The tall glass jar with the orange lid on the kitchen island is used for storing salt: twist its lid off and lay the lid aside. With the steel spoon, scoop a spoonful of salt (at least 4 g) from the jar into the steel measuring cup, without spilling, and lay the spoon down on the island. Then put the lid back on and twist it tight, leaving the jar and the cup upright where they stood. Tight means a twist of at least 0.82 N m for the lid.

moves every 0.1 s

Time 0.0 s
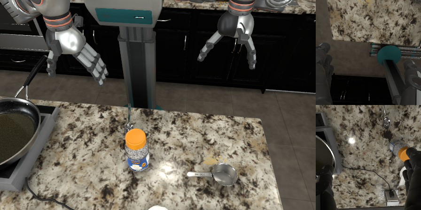C546 R444603379498600500599502485126t500425645i523574647m500574647r477574647e391576437 L551598396502600502400501509126t500576645i523426647m500426647r477426647e598576454

hold
R500497500 L500497500
R500491500e500491500 L500491500e500491500
R500483500e500483500 L500483500e500483500
R500477501e501478500 L500477501e500478500
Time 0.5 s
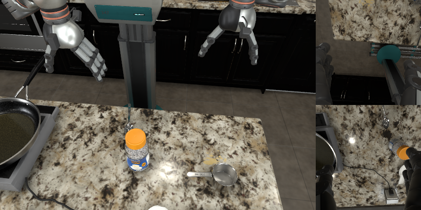C546 R443599379498600500599502485126t500425645i523574647m500574647r477574647e391572437 L551594396502600503400501509126t500576645i523426647m500426647r477426647e598572454

R500476501e502478500 L500476501e499479499
R500478500e501479500 L500478500e499480499
R500480499e500480500 L500480499e500480500
R500480499e500479500 L500480499e500479500
R500481500e500480500 L500481500e500480500
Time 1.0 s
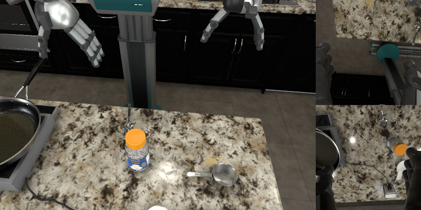C546 R443585379498600500599502485126t500425645i523574647m500574647r477574647e392560437 L551581396502600503400501509126t500576645i523426647m500426647r477426647e598561454

R500485501e498484500 L500485501e501483501
Re498491499 Le502489501
hold
hold
hold
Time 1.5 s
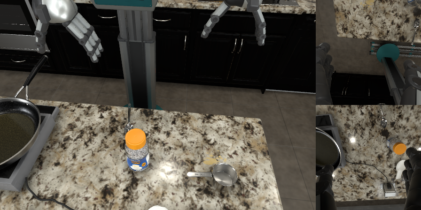C546 R443583379498600500599502485126t500425645i523574647m500574647r477574647e391556437 L551578396502600503400501509126t500576645i523426647m500426647r477426647e598556455

hold
hold
B500508507
R500499500 L500499500 B500523519
B500538531
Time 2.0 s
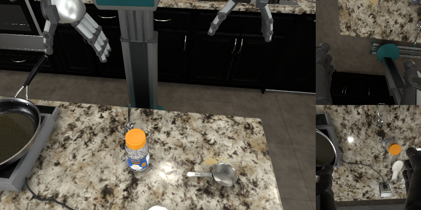C546 R452582378499600500599501489126t500425645i523574647m500574647r477574647e398555435 L559577399503600502400503506126t500576645i523426647m500426647r477426647e605556457

B501548539
B503552542
B504548539
B504536530
B503519517
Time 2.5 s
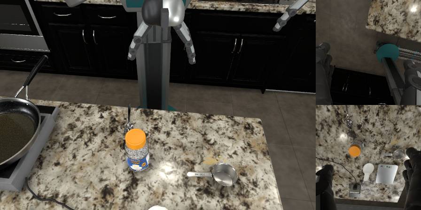C546 R505582374497600500600503503126t500425645i523574647m500574647r477574647e438555423 L608579410500600503400500492126t500576645i523426647m500426647r477426647e640556475

hold
hold
hold
hold
hold
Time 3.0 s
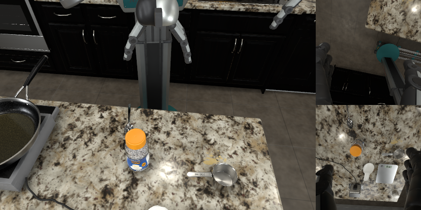C546 R500582374498600500600502503126t500425645i523574647m500574647r477574647e440555422 L603577410502600503400502492126t500576645i523426647m500426647r477426647e641556475

hold
hold
hold
hold
hold
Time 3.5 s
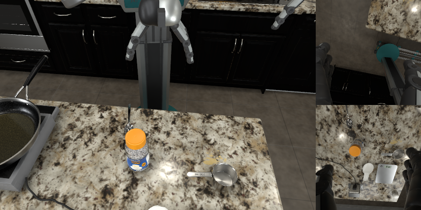C546 R501582374498600500600502503126t500425645i523574647m500574647r477574647e440555422 L604578410501600503400502492126t500576645i523426647m500426647r477426647e641556476

R501502500500503500500t500505500i500495500m500495500r500495500 L497503499498501501500
R501504499500507500500t500511500i500489500m500489500r500489500e495497500 L492507498496502502500e502500504
R497508497500513500500t500511500i500489500m500489500r500489500e492492500 L481513495492503502500
R493511495500519500500t500510499i500489499m500489499r500489499e489489501 L470518492488504503500t500499500
R492515494500524500500t500507499i500496499m500496499r500496499e486487503 L461524490485506505500t500496502i500502501m500502501r500502501
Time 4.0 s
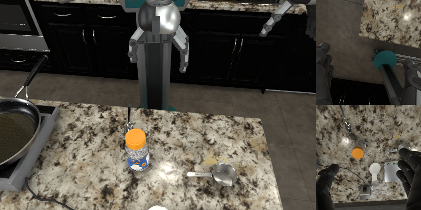C546 R501587372498600500598502479105t500437645i523560647m500560647r477560647e437553423 L594584407497599488400497498126t500575645i523426647m500426647r477426647e642558477

R492517493500528500500t500507500i500496500m500496500r500496500e489485502 L456528489483507506500t500498500i500502500m500502500r500502500
R493518493500529500500t500502500e490494501 L454530488481507507500t500497502i500502501m500502501r500502501
R493517493500529499500t500508502i500491501m500491501r500491501e492504498 L454530487481507507500t500500499i500501499m500501499r500501499
R493518492500530499500t500499500i500497500m500497500r500497500e493508498 L453530487481507507500t500497501i500501501m500501501r500501501
R492518492500530500500t500501500i500499500m500499500r500499500e494509499 L452530487481508507500t500500499i500501500m500501500r500501500
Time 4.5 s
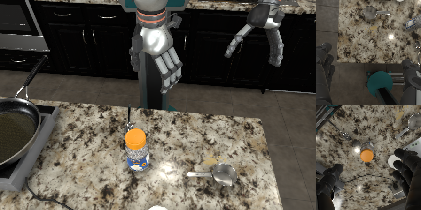C546 R497596368498600502571502430094t500442646i523554647m500554647r477554647e432551423 L569601399484589457402488513126t500572646i523428647m500428647r477428647e643566477

R492519493500530500500t500512500i500495500m500495500r500495500e494507499 L452530487481508506500t500498500i500501500m500501500r500501500
R492519493499529500500t500500499i500501500m500501500r500501500e494508498 L453531488480507506500t500495502i500504501m500504501r500504501
R492518493500529500500t500504500i500498500m500498500r500498500 L453531488480507507500t500501500i500499500m500499500r500499500
R492517493500530500500t500496499i500503500m500503500r500503500 L453529487481508507500t500496501i500501500m500501500r500501500
R492517493499530500500 L452528486481508507500t500502498i500500499m500500499r500500499
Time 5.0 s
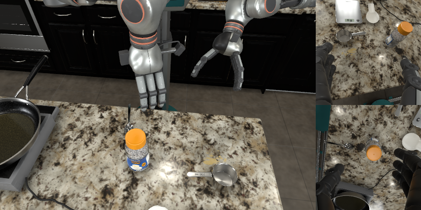C546 R493606363499600502522502402091t500445646i523554647m500554647r477554647e430556422 L543617392467567433406486532121t500569647i523430648m500430648r477430648e638577470

R492518493499529500500 L452528486481507506500t500498500i500501500m500501500r500501500
R492519493500529500500 L453529487480507506500t500502498i500500499m500500499r500500499
R491518493500529499500e495506499 L455529488481507506500t500498500i500501500m500501500r500501500
R493514495500523500500 L463524491485506505500t500493502i500504501m500504501r500504501
R496510496500517500500 L471518493488505504500t500499500i500500499m500500499r500500499e481545502
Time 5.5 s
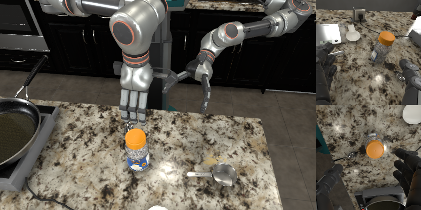C546 R488615359500600503473503404094t500443645i523555647m500555647r477555647e428560421 L520631385453540422413490547117t500567646i523432647m500432647r477432647e627597462

R497509497499515500500 L476515494489504504500t500502499e478566518
R497509497499515500500 L477517494490503504500i500499499m500499499r500499499e469582530
R496512496500519500500 L472522490488504504500e455587538
R494516496500525500500 L466528487485504504500e445577537
R493519496500528500500 L469535487486503504500e450555528
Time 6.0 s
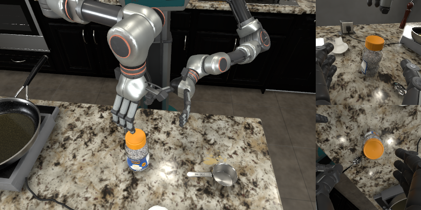C546 R486621357501600502443502418094t500443645i523555647m500555647r477555647e427563421 L506640381444522420417495556120t500570645i523432646m500432646r477432646e607635475

R494519496500529500500 L475538490489502504500e461535518
R496517496500526500500 L484538492494501503500e471522511
R497515496500522500500 L492536493e478514507
R499511497500516500500 L497528495499500500500e486508503
R500506498499510500500 L498517496
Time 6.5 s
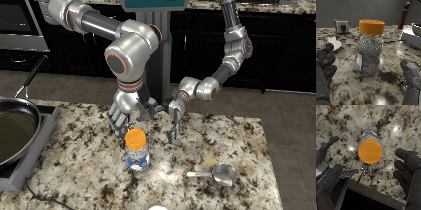C546 R483630355502600501412502453094t500443645i523555647m500555647r477555647e427568421 L498659376442511420419498559120t500570645i523432646m500432646r477432646e593646479

R500503499499505500500 L499508498
L499503500
hold
R500499501
hold
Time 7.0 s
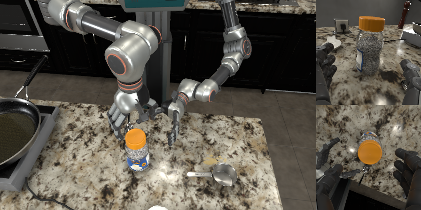C546 R483631355502600501411502455094t500443645i523555647m500555647r477555647e426568421 L497660376442511420419498559120t500570645i523432646m500432646r477432646e592647479

hold
L499501498
L497503496
L493507491
L489511487
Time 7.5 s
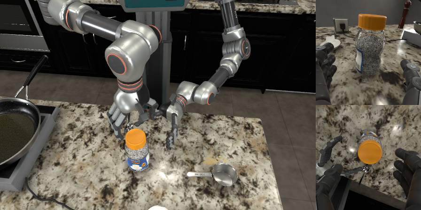C546 R483631355502600501411502455094t500443645i523555647m500555647r477555647e426568421 L495663373442511420419498559120t500570645i523432646m500432646r477432646e590646477

L485513483
L482514480
L481513478e475490476
Rt500503500 L482512478e476486473
R500502499500503500500t500504500 L484511478e477484473
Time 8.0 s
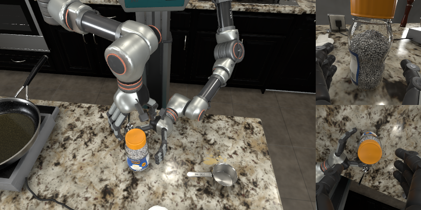C546 R483631355502600501410502456093t500444645i523555647m500555647r477555647e426568421 L485670362442511420419498559120t500570645i523432646m500432646r477432646e578642465

R500504499500506500500t500510500i500497500m500497500r500497500 L484509479e476483474
R500508500500511500500t500501500 L485506479
R499512500500516500500t500505500 L486505480t500497500i500502500m500502500r500502500
R498515500500521500500t500496500i500500499m500500499r500500499 L488504483t500492500i500508500m500508500r500508500
R497517500500525500500t500501500i500498500m500498500r500498500 L490503486t500488500i500512500m500512500r500512500
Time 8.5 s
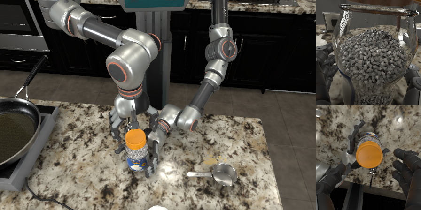C546 R482637354502600500401502484086t500448645i523552647m500552647r477552647e427571421 L478673351441511420419498559111t500566645i523436647m500436647r477436647e565632453

R498518500500525500500t500510500i500494500m500494500r500494500 L492503490t500494501i500503501m500503501r500503501
R499518500500522500500t500498500i500499500m500499500r500499500 L495502494t500503500i500501500m500501500r500501500
R500517500500517500500i500501500m500501500r500501500 L498501497t500501500i500504500m500504500r500504500
R500516500500512500500e502506500 Lt500499499i500504499m500504499r500504499
R500514501500507500500e501505500 L500500500t500496499i500504500m500504500r500504500
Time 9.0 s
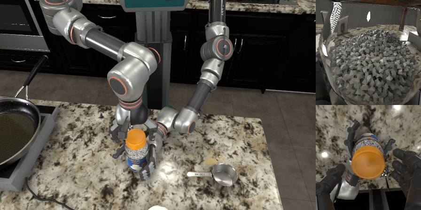C546 R481646355502600500401502517086t500447645i523551647m500551647r477551647e427576421 L476673349442511420419498559101t500562645i523443647m500443647r477443647e559629450

R500511501500505500500e499503501 Lt500495499i500505500m500505500r500505500
R500508500500504500500e500502501 Lt500496500i500505500m500505500r500505500
R500505499t500502500i500499500m500499500r500499500e501502501 Lt500496500i500505500m500505500r500505500
Rt500508500i500493500m500493500r500493500e500501501 Lt500496500i500505500m500505500r500505500
Rt500513500i500488500m500488500r500488500 Lt500496500i500505500m500505500r500505500
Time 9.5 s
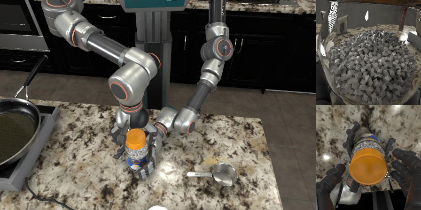C546 R481649355502600500402502521081t500450645i523549647m500549647r477549647e427578421 L476673349442512420419498559089t500557645i523450647m500450647r477450647e560629450

Rt500511500i500488500m500488500r500488500 Lt500496500i500505500m500505500r500505500
Ri500488500m500488500r500488500 Lt500495500i500505500m500505500r500505500
Rt500504500i500488500m500488500r500488500 Lt500495500i500505500m500505500r500505500
Rt500504500i500488500m500497500r500488500 Lt500495500i500505500m500505500r500505500
Rt500501500i500496500r500496500 Lt500495500i500505500m500505500r500505500
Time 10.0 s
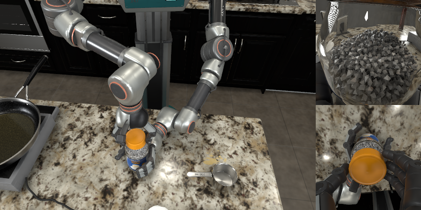C546 R481649355502600500402502521062t500458645i523531647m500538647r477531647e427577421 L476673349442512420419498559077t500551645i523457647m500457647r477457647e560630450

Rt500514498i500496499m500493499r500496499 Lt500495500i500505500m500505500r500505500
Rt500527493i500492497m500485497r500492497 Lt500495500i500505500m500505500r500505500
Rt500532490i500487496m500481496r500487496 Lt500495500i500505500m500505500r500505500
Rt500530491m500480496 Lt500495500i500505500m500505500r500505500
Rt500532490i500483496m500476495r500483496 Lt500495500i500505500m500505500r500505500
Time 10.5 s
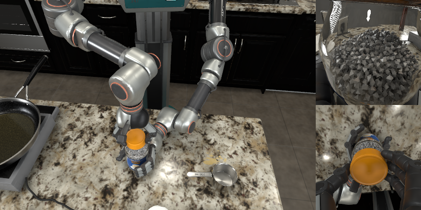C546 R481649355502600500402502521059t500462644i523530646m500539647r477531646e428578421 L476673349442512420419498558064t500545645i523463647m500463647r477463647e560630450

Rm500475495 Lt500495500i500505500m500505500r500505500
Lt500495500i500505500m500505500r500505500
Ri500484496 Lt500495500i500505500m500505500r500505500
Lt500495500i500505500m500505500r500505500
Lt500495500i500505500m500505500r500505500
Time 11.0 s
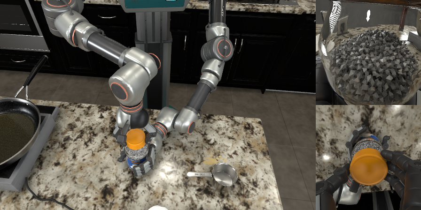C546 R481649355502600500402502521059t500462644i523530646m500538647r477531646e428578421 L476673349442512420419498559052t500539645i523469647m500469647r477469647e560630450

Lt500495500i500505500m500505500r500505500
Lt500495500i500505500m500505500r500505500
Lt500501500i500505500m500505500r500501500
Lt500501500i500499500m500505500r500499500
R500499500500491500500 Lm500505500
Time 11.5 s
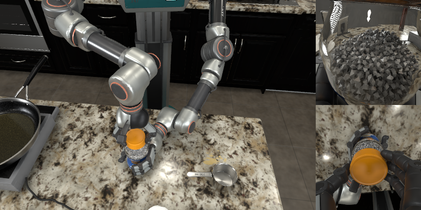C546 R481649355502600500402502521059t500462644i523530646m500538647r477531646e428578421 L476673349442512420419498559042t500536645i523475647m500476647r477473647e560630450

R500499500500479500500 Lm500505500
R500499500500465499500 Lm500505500
R500499501500455499500 Lm500505500
R501499501500467500500 Lt500491499i500505499m500504499r500505499
R501499501500486500500 Lt500478494i500511497m500508496r500511497
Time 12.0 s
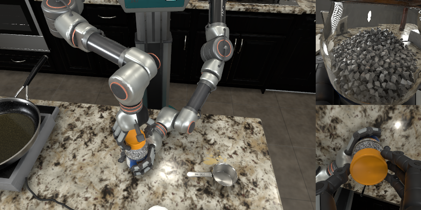C546 R482649354501600501407502463059t500462644i523530646m500538647r477531646e427578421 L476673349442512420419498558034t500534645i523474646m500482646r477474646e560630450

Lt500467489i500517495m500513494r500517495
Lm500514494
Lt500472490i500511498m500517495r500513497
Li500506499m500515496
Li500505500
R500498501
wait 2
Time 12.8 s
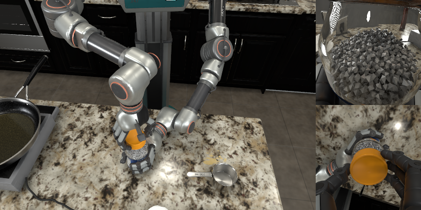C546 R482649354501600501408502462059t500462644i523530646m500538647r477531646e427578421 L476673348442511419419498558024t500528643i523484644m500486644r477481644e559630450

R501498501500489499500e500496499
R501498501500475499500
R501498502500461500500
R501498502500450500500
R501498501500444499500i500479495r500490498e498497499
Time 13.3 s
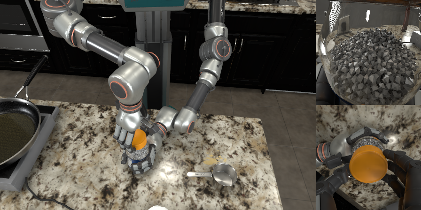C546 R482649355501600502445502417058t500463644i523533646m500538647r477525646e427578421 L477673348445511418417497555024t500528643i523484644m500486644r477481644e558630451

R502498501500442499500
R502497501500442500500
R501497501500443500500e500497499
R501498502501444500500
R501498502501445500500
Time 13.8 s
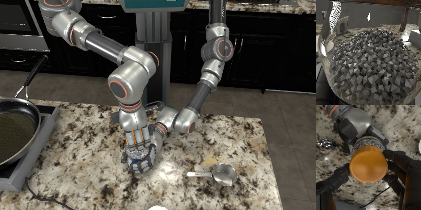C546 R483649356499600501536502407058t500463644i523533646m500538647r477526646e426577421 L476673349442511419419498558024t500528643i523484644m500486644r477481644e560630451

R501498502501446500500e501497500
R500498502501446500500 Lm500513497
R500498502501446500500
R499498502501446501500
R499498501501446501500e502496500
